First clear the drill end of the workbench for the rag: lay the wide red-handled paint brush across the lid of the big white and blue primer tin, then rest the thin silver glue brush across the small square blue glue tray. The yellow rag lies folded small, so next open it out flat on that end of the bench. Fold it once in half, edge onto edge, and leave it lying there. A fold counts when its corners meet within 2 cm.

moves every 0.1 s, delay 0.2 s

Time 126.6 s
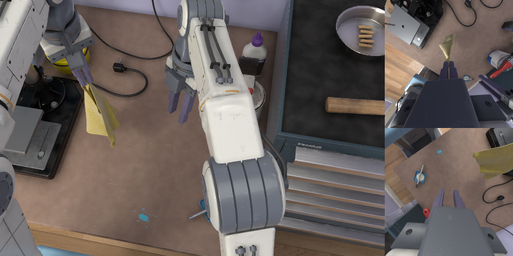C563 R489678346478596482436500577023e514611285 L445657355499600501581500558002e432603283

R495507495496514505500 L498500496500480500500
R495508495496514505500 L498500496500481500500
R495508496497515505505 L498500496500481500500
R494509497498515505500 L499500496500481500500
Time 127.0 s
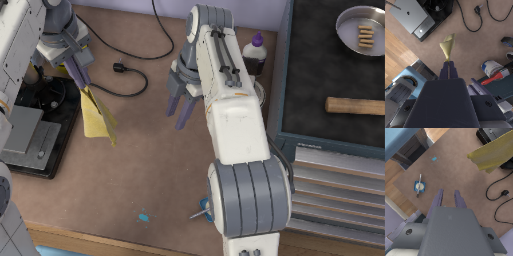C563 R487680344470594482450501587028e515610283 L444657354499600501565500576002e432603282

R494509497498514506500 L499500496500481500500
R494509497498514506500 L500499496500481500500
R494509498498514507504 L500499496500481500500
R494509498499514507500 L500499496500482500500
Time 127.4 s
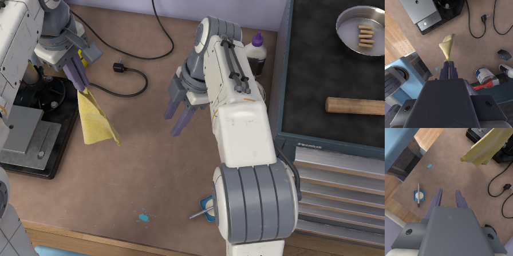C563 R485683343461591485466501594033e516609281 L444657353499600500547500588002e432602280

R494509499499513507500 L499500496500483500500
R494509499499513506500 L499500497500483500500
R494510499499513506503 L499500497500483500500
R494510499500513506500 L500500497500484500500
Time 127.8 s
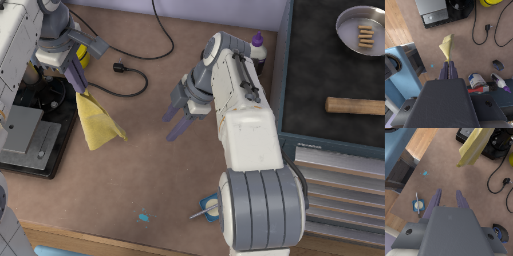C563 R483687343452587491481500598037e518608278 L443657351499600500527500596002e432602279

R494509499500512506500 L500500497500485500500
R494508500500511506500 L500500498500486500500
R495508500500511506503 L499500498500487500500
R495508500500511506500 L499500498500488500500
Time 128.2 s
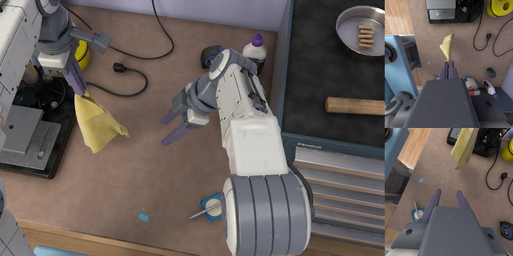C563 R481690342445584498496500600040e518607276 L443657350499600500508500600002e432602278

R495508500500510506500 L499500498500489500500
R495508500500509505500 L500500499500490500500
R496508500501508505500 L500499500500491500500
R496507500501508504500 L500499500500492500500
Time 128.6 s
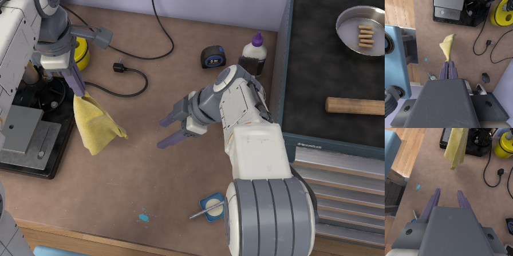C563 R479693342440579505509500600043e519606275 L443657350499600500494500600002e431602278

R497506500500507504505 L500500500500494500500
R498504500500505502500 L500500500500496500500
hold
R499501500500501500497
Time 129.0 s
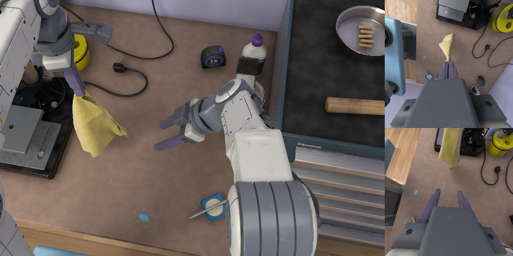C563 R478695342436576511517500598048e519606274 L443657350499600500486500599002e431602278

hold
hold
hold
hold
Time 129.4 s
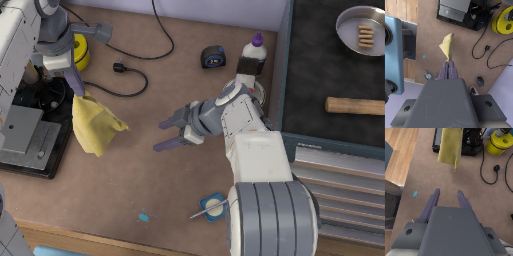C563 R478696342436576512519500598045e519606274 L443657350499600500484500599002e432602278

hold
hold
hold
hold
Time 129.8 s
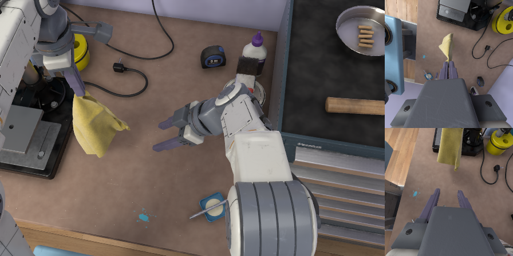C563 R478696342436576512519501598045e519606274 L443657350499600500484500599002e432602278

hold
hold
hold
hold
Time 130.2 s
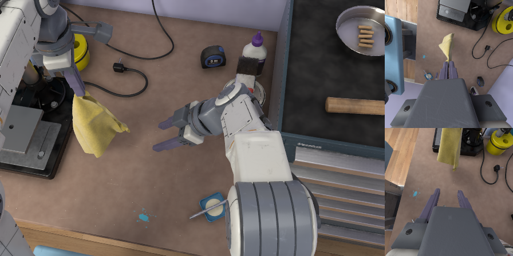C563 R478696342436576512519501598045e519606274 L443657350499600500484500599002e432602278

hold
hold
hold
hold
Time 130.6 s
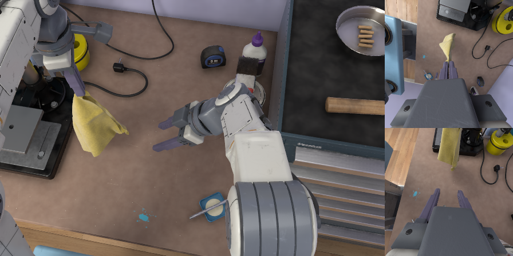C563 R478696342436576512519501598045e519606274 L443657350499600500484500599002e432602278

hold
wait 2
R497499501
R493499502500500500497
R489500502500500500509
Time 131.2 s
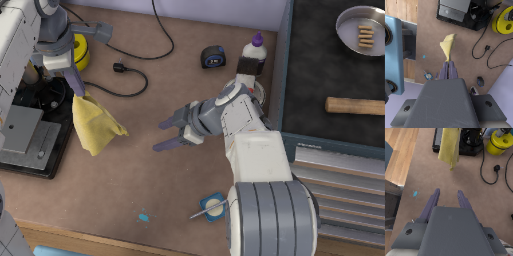C563 R478696342436576512519501598045e519606274 L443657350499600500484500599002e432602278

R488500503
R486500504501500500497
R485500504
R484500503
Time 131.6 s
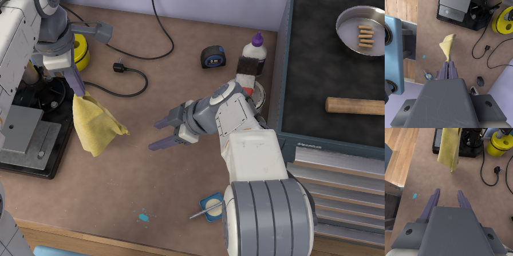C563 R474696343436576512519501598043e518606275 L443657350499600500484500599002e431602278

R484500503
R483501504
R483501504500500501497
R483502504500500501496
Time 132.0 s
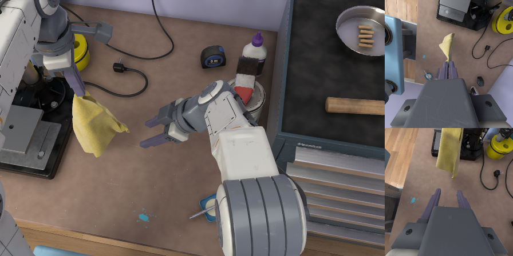C563 R469696345437576512519500598041e516607276 L443657350499600500484500599002e431602278

R484502504
R484503503
R485505503
R486507502
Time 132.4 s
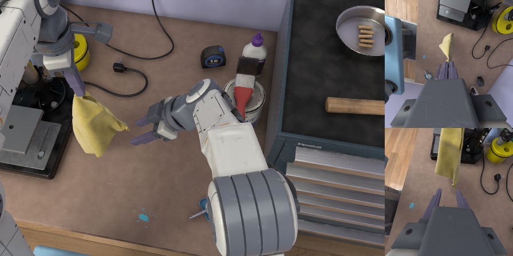C563 R463696346436576512519500598037e514608278 L443657350499600500484500599002e431602278

R488507502500500500497
R490507502500500500496
R491506502
R494504501500500500503
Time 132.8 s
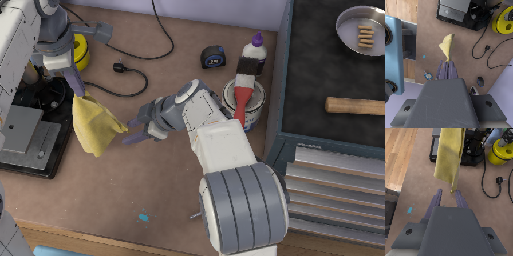C563 R458699347436576512519500598033e512609280 L443657350499600500484500599002e431602278

hold
hold
hold
hold
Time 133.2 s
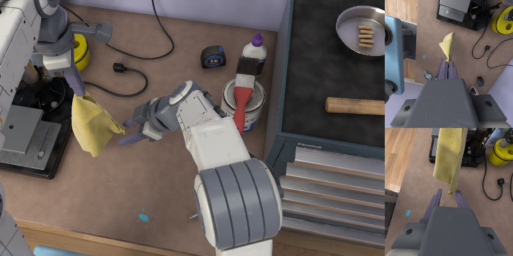C563 R456700347436576512519500598036e511610281 L443657350499600500484500599002e432602278

hold
hold
hold
hold
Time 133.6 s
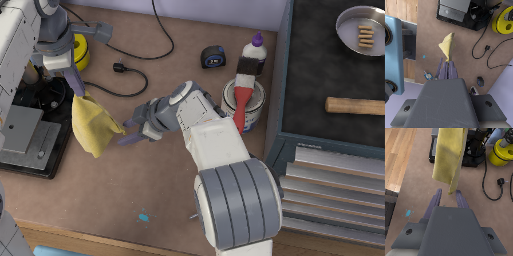C563 R456700347436576512519500598036e511609281 L443657350499600500484500599002e432602278

hold
hold
hold
hold
hold
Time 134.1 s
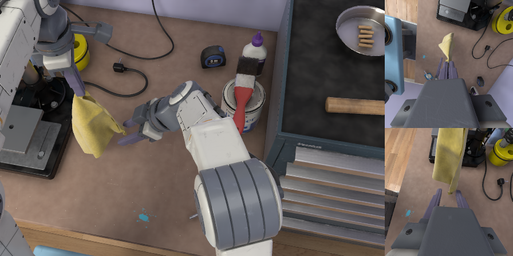C563 R456700347436576512519500598036e511609281 L443657350499600500484500599002e432602278

hold
R499501501500500500494
R499502502
R498502503
R498502503500500500494
